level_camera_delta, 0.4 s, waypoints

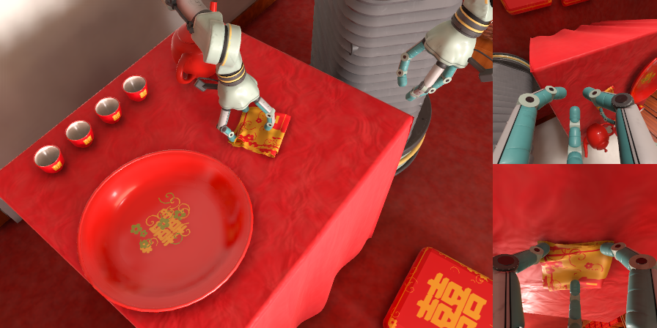R -54 810 652, 15 99 -4, 75 -9 66, 83, tips 0 -51 146, 45 26 146, -39 23 147. L 289 688 624, -42 90 -11, -31 -25 -92, 30, tips 0 23 147, 20 -12 146, -20 -12 147. Camera 831, -6 83 55, 100 7 0

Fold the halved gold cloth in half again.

R501501494500500500511t500499500i508505500m494503500 L500500500500500500501t500500500i500500500m500500500
